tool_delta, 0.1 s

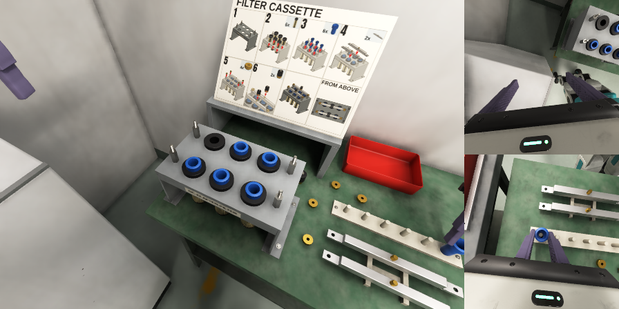R 558 528 170, -20 90 -39, -89 0 46, 34. L -370 166 272, 0 100 0, 100 0 -5, 128. Base. Head 3 49. Camera 593, 0 76 65, 100 0 0

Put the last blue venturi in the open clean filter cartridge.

R506500487500500500466 B500500500 E501500
